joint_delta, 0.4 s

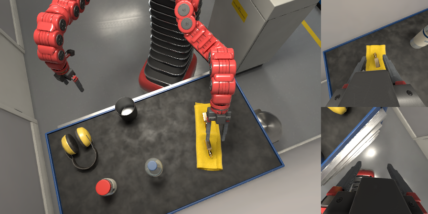R joints 49 32 -31 4 5 -35 16, 698 -192 103, 11 0 -99, -4 -100 0, 80. L joints 3 19 31 20 45 -34 5, 679 501 156, 56 26 -79, 42 -91 0, 50. Torso joints 675. Camera 911 393 996, -30 -17 -94, -41 91 -3

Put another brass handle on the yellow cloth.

L563507488529544467548500
